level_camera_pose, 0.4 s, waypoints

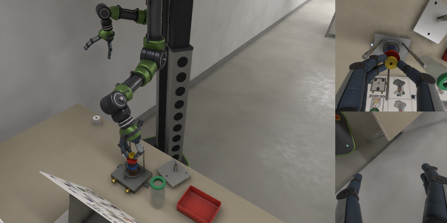R -390 610 1399, -48 85 -20, -79 -52 -33, 126, tips 0 -75 146, 12 74 147, -12 74 147. L -119 745 708, 0 100 -1, 84 -1 -54, 19, tips 0 20 145, 12 -17 147, -12 -15 146. Base. Camera 882, 2 59 80, 100 -4 0
R402652600452585480421448467126t500500500i500500500m500500500 L470686427500600499584499446019t500500500i500500500m500500500 B500500500

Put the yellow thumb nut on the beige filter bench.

L470685427500600500595500469004t500488496i500509497m500508497
